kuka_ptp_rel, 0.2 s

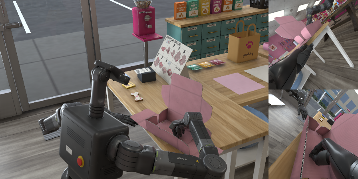R joints 83 41 -69 104 88 -58 -17, 519 -54 776, 4 11 -99, 29 95 12, 0, tips 12 49 121, 21 47 124, 4 51 124, -12 51 121, -28 53 109. L joints -3 55 11 110 110 -57 -66, 422 293 687, 22 -38 -90, -45 78 -44, 29, tips 55 -104 74, 27 -143 97, 4 -153 102, -18 -145 98, -40 -123 85. Torso joints 131. Base. Camera -462 -968 1738, 55 70 -45, 77 -64 -5

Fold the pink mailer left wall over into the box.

L: PTP_REL {A1 -0.09, A2 1.15, A3 1.46, A4 1.26, A5 0.49, A6 -0.33, A7 1.97}
